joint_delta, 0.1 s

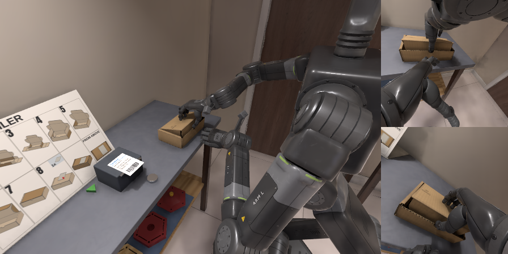R joints 69 30 -90 117 12 -89 91, 484 -60 876, 30 -1 -95, 95 -4 30, 54, tips 15 13 124, 21 81 126, 4 83 125, -12 78 122, -28 80 109. L joints 18 26 -61 126 2 -56 90, 317 -79 831, -2 -74 -67, -100 2 0, 96, tips 15 36 106, 21 -129 107, 4 -130 108, -13 -131 104, -30 -124 85. Torso joints 283. Base. Camera 97 631 1364, 40 -74 -55, -88 -48 1

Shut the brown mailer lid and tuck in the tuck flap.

R511501531488602504462499t500499500i500498500m500499500r500500500l500500500 Lt500500500i500500500m500500500r500500500l499499499 B500500500
